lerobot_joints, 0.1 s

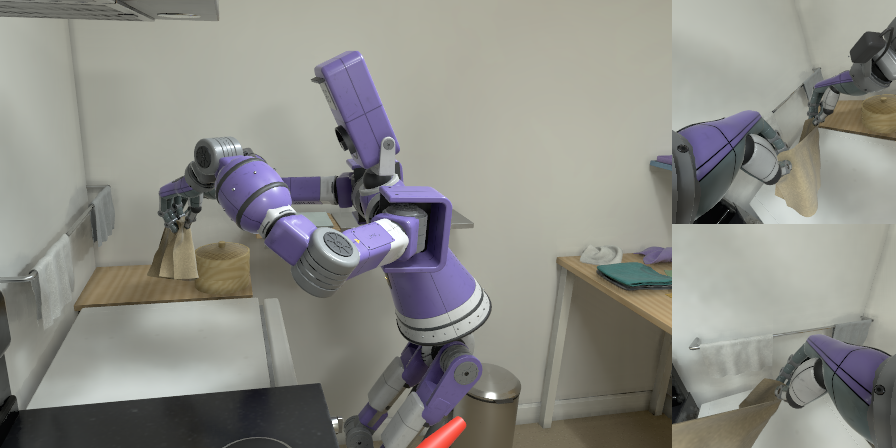R joints 106 23 -62 111 34 -102 110, 571 0 330, 42 41 -81, 82 -55 15, 0, tips 16 42 123, 21 57 126, 4 54 124, -13 51 122. L joints 115 54 -58 100 96 -74 17, 527 149 376, 3 -26 -97, -82 55 -17, 0, tips 15 -44 122, 21 -57 125, 4 -55 124, -13 -53 122. Torso joints 449. Base. Camera 380 1310 724, -15 -95 -29, -99 15 2
{"right_j1.pos": 106.2, "right_j2.pos": 23.0, "right_j3.pos": -62.1, "right_j4.pos": 111.3, "right_j5.pos": 34.4, "right_j6.pos": -101.7, "right_j7.pos": 110.2, "right_grip.pos": 0, "right_thumb_x.pos": 15.9, "right_thumb_y.pos": 41.7, "right_thumb_z.pos": 122.9, "right_index_x.pos": 20.9, "right_index_y.pos": 56.7, "right_index_z.pos": 125.6, "right_middle_x.pos": 4.1, "right_middle_y.pos": 53.7, "right_middle_z.pos": 124.0, "right_ring_x.pos": -12.7, "right_ring_y.pos": 51.2, "right_ring_z.pos": 121.7, "left_j1.pos": 115.4, "left_j2.pos": 53.9, "left_j3.pos": -58.0, "left_j4.pos": 99.9, "left_j5.pos": 95.6, "left_j6.pos": -74.4, "left_j7.pos": 17.3, "left_grip.pos": 0, "left_thumb_x.pos": 15.3, "left_thumb_y.pos": -44.2, "left_thumb_z.pos": 121.5, "left_index_x.pos": 21.3, "left_index_y.pos": -57.3, "left_index_z.pos": 125.3, "left_middle_x.pos": 4.2, "left_middle_y.pos": -55.4, "left_middle_z.pos": 123.8, "left_ring_x.pos": -13.0, "left_ring_y.pos": -52.9, "left_ring_z.pos": 122.0, "t1.pos": 449.2, "forward.pos": 0.0, "left.pos": 0.0, "turn_left.pos": 0.0}

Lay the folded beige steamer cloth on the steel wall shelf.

{"right_j1.pos": 105.6, "right_j2.pos": 23.2, "right_j3.pos": -62.0, "right_j4.pos": 111.7, "right_j5.pos": 34.1, "right_j6.pos": -101.4, "right_j7.pos": 110.6, "right_grip.pos": 0, "right_thumb_x.pos": 16.7, "right_thumb_y.pos": 54.7, "right_thumb_z.pos": 117.9, "right_index_x.pos": 20.3, "right_index_y.pos": 46.9, "right_index_z.pos": 122.0, "right_middle_x.pos": 4.2, "right_middle_y.pos": 51.3, "right_middle_z.pos": 122.8, "right_ring_x.pos": -12.7, "right_ring_y.pos": 51.2, "right_ring_z.pos": 121.7, "left_j1.pos": 116.0, "left_j2.pos": 53.8, "left_j3.pos": -58.1, "left_j4.pos": 99.9, "left_j5.pos": 95.4, "left_j6.pos": -74.7, "left_j7.pos": 16.8, "left_grip.pos": 0, "left_thumb_x.pos": 16.5, "left_thumb_y.pos": -52.3, "left_thumb_z.pos": 118.6, "left_index_x.pos": 20.5, "left_index_y.pos": -47.9, "left_index_z.pos": 121.9, "left_middle_x.pos": 4.3, "left_middle_y.pos": -54.2, "left_middle_z.pos": 122.7, "left_ring_x.pos": -13.0, "left_ring_y.pos": -52.9, "left_ring_z.pos": 122.0, "t1.pos": 448.7, "forward.pos": 0.0, "left.pos": -0.3, "turn_left.pos": 0.0}
